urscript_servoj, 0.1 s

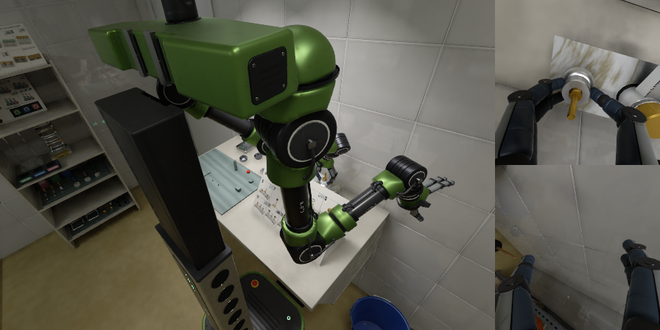R joints 24 -1 120 -6 -99 -5, 539 -437 294, 78 -37 -50, 51 -9 86, 126, tips 0 -75 146, 12 74 147, -12 74 147. L joints -28 39 38 -27 -98 -53, 596 -10 101, 1 -9 -100, -14 99 -9, 33, tips 0 25 145, 12 -26 146, -12 -25 146. Torso joints 770. Base. Camera -224 -472 939, 48 63 -61, 73 -67 -12
servoj([0.4123, -0.0248, 2.1005, -0.0994, -1.7256, -0.0936]) # right
rq_move(0) # right
set_thumb([0.000, -0.075, 0.146]) # right
set_index([0.012, 0.074, 0.147]) # right
set_middle([-0.012, 0.074, 0.147]) # right
servoj([-0.4911, 0.6818, 0.6652, -0.4786, -1.7166, -0.9182]) # left
rq_move(188) # left
set_thumb([0.000, 0.025, 0.145]) # left
set_index([0.012, -0.026, 0.146]) # left
set_middle([-0.012, -0.025, 0.146]) # left
set_torso([0.770])
set_base([0.000, 0.000, 0.0000])

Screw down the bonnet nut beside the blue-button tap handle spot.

servoj([0.4128, -0.0246, 2.0996, -0.0991, -1.7249, -0.0939]) # right
servoj([-0.5110, 0.5499, 0.8949, -0.6091, -1.4810, -1.4777]) # left
rq_move(219) # left
set_thumb([0.000, 0.009, 0.140]) # left
set_index([0.012, -0.013, 0.143]) # left
set_middle([-0.012, -0.013, 0.143]) # left
set_base([0.000, 0.000, -0.0003])
